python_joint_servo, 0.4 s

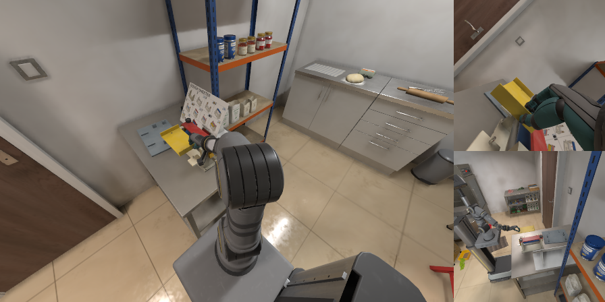R joints 32 -4 -1 138 -65 -35 47, 465 -124 227, 50 3 -87, 87 1 50, 0, tips 13 33 105, 17 46 106, 3 45 106. Torso joints 583. Base. Head -43 47. Camera -3 104 716, 50 -47 -72, -69 -73 0
arm.servo_j([0.565, -0.073, -0.009, 2.407, -1.143, -0.611, 0.818])
arm.gripper.move(0.000)
arm.move_thumb(0.013, 0.033, 0.105)
arm.move_index(0.017, 0.046, 0.106)
arm.move_middle(0.003, 0.045, 0.106)
torso.move(0.583)
base.move(0.000, 0.000, 0.000)
head.move(-0.755, 0.812)

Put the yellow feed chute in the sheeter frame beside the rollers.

arm.servo_j([0.518, 0.209, 0.027, 2.367, -0.775, -0.710, 0.435])
arm.move_thumb(0.014, 0.043, 0.101)
arm.move_index(0.017, 0.040, 0.103)
arm.move_middle(0.004, 0.041, 0.104)
head.move(-0.754, 0.812)
